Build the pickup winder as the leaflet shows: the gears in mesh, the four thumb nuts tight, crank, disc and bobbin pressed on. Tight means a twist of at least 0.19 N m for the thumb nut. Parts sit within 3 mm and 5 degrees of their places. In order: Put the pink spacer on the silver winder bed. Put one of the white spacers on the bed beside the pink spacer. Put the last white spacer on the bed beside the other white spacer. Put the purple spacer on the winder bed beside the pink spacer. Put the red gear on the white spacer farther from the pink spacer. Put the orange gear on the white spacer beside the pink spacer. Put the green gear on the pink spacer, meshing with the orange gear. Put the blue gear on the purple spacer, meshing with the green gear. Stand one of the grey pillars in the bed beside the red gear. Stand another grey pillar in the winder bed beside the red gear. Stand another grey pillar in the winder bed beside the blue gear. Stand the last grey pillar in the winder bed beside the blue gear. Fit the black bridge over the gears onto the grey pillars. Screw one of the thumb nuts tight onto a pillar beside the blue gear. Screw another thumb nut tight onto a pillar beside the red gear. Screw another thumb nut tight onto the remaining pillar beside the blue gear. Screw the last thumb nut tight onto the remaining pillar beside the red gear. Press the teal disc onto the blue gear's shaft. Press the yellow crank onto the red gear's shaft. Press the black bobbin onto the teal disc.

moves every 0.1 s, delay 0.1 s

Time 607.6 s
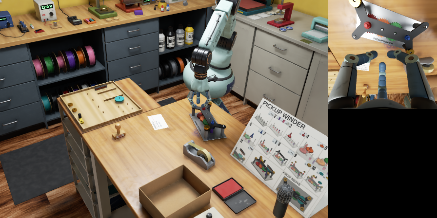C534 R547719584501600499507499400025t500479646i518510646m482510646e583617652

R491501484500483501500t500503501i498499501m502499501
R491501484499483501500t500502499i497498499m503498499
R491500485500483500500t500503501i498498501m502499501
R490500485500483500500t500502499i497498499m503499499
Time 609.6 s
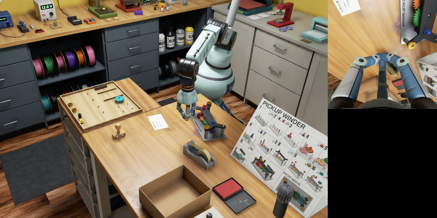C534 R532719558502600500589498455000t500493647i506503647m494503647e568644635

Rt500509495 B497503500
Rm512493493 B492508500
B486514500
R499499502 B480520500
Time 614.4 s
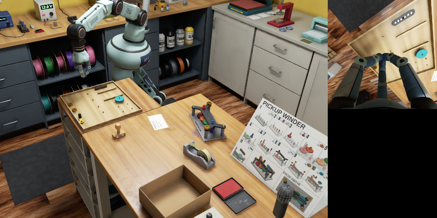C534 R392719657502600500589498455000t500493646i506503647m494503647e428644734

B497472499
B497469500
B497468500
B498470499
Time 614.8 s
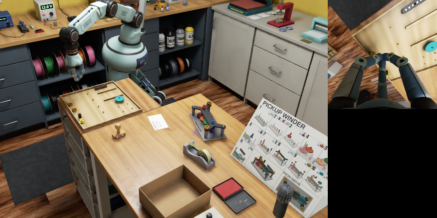C534 R383719645502600500589498455000t500493646i506503647m494503647e420644722

B498474499
B499480500
B499487500
hold
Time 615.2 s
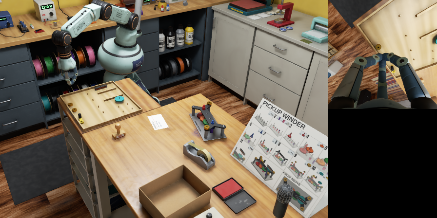C534 R378719637502600500589498455000t500493646i506503647m494503647e415644714

hold
hold
hold
hold
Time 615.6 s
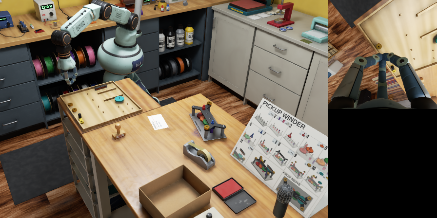C534 R378719637502600500589498455000t500493646i506503647m494503647e415644714

hold
hold
R499506499
R498513497
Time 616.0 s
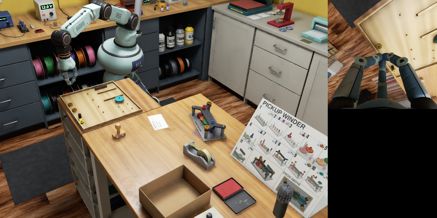C534 R378719637502600500589498455000t500493646i506503647m494503647e415644714

R498521495
R498527494500500501500
R497532493
R496533492
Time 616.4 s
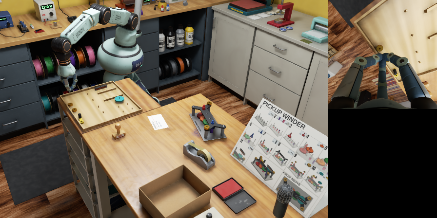C534 R377729635501600500589499455000t500493646i506503647m494503647e414650712

R496533492499500501500
R496531494
R498523496
R499514498
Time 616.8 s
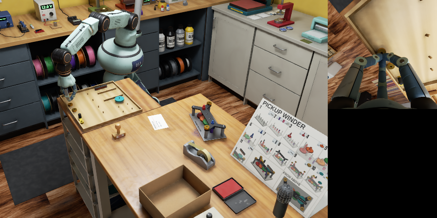C534 R375744632500600500589500455000t500493646i506503647m494503647e411662708

R499507500
R499504500
R500503500
R500502500
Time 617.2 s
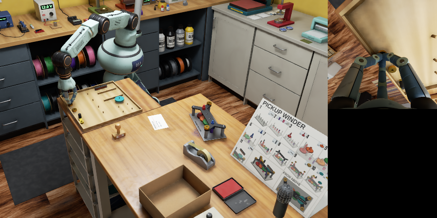C534 R375746632500600500589500455000t500493646i506503647m494503647e411663708

R500502500
R500502500
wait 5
R501501500
R502502501
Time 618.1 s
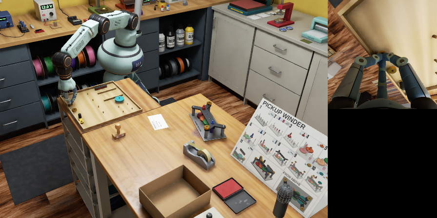C534 R375747632500600500589500455000t500493647i506503647m494503647e411663708

R503502502
R504502503
R505502503
R505502503
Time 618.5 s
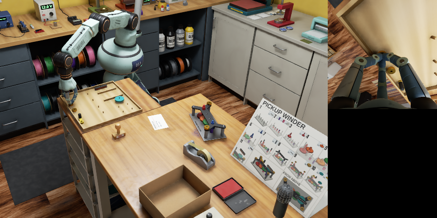C534 R376747632500600499589500454000t500493647i506503647m494503647e412661708

R505502504
R506501504
R506502504
R505502503
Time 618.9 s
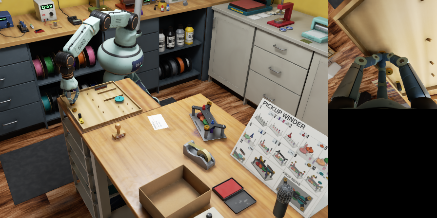C534 R378747634500600499589500454000t500493647i506503647m494503647e414658709

R504502502
hold
hold
hold
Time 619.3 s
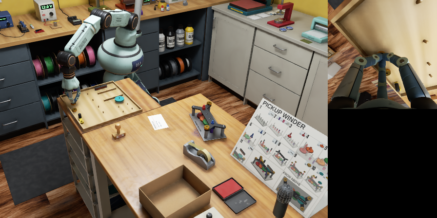C534 R379747635500600499589500454000t500493647i506503647m494503647e415656709

R500498500
R500495500
R500495499t500505497i493496495m507497495
R499497499t500499499i500500498m501500498
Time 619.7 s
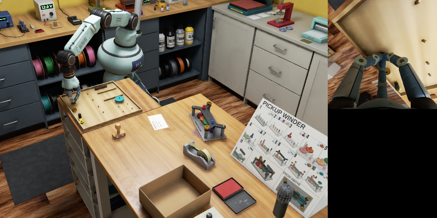C534 R379746635500600500589500455000t500493647i506503647m494503647e415656709

R499498498t500486500i515509500m486509500
R499498498i516510500m484510500
Rt500485501
Rt500492500
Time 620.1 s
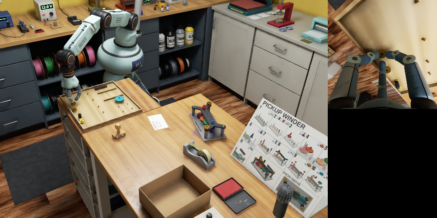C534 R379745634500600500589500455024t500480647i518510646m482510646e414656709

hold
hold
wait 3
R499502501
R498504501
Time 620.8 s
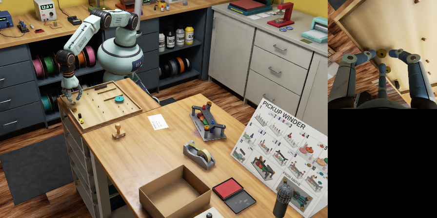C534 R379745634500600500589500455036t500474646i522513646m478513646e414656709

R498505501
R499505501
R500506501
R501506500
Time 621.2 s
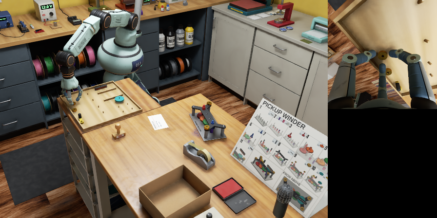C534 R378747635500600500589500455036t500474646i522513646m478513646e414657709

R500505499
R500504499
R500503500
hold
